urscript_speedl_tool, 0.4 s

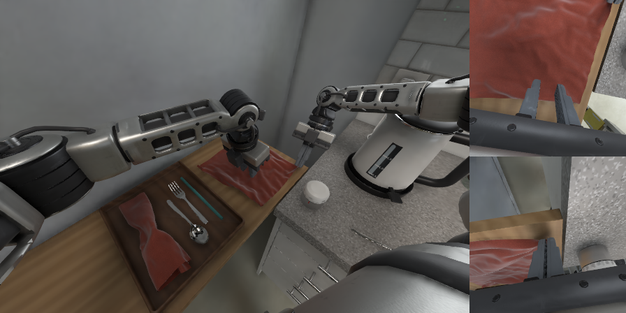R 212 417 387, -31 86 -39, 78 0 -62, 2. L 38 371 320, 15 98 15, 71 0 -70, 24. Base. Head -22 45. Camera 441, 0 71 71, 100 0 0

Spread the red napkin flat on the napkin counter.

speedl(in_tool([0.000, 0.000, 0.000, 0.00, 0.00, 0.00]), a=5) # right
rq_move(255) # right
speedl(in_tool([0.039, 0.102, 0.049, 0.00, -0.10, 0.00]), a=5) # left
rq_move(200) # left
set_base([0.000, 0.000, 0.000])
set_head([0.00, 0.00])
